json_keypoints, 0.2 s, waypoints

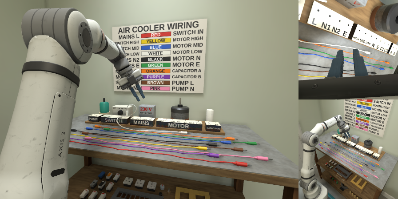R 622 -9 162, 25 -42 -87, 42 -76 49, 17. Camera -55 -208 248, 97 22 -14, 22 -97 0
{"arm": {"points": [591.4, 40.9, 266.9, 614.1, 5.0, 153.2, 629.8, -23.4, 171.3]}}

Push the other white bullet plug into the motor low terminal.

{"arm": {"points": [596.5, 18.2, 265.2, 610.4, -21.6, 151.3, 631.1, -47.0, 168.8]}}
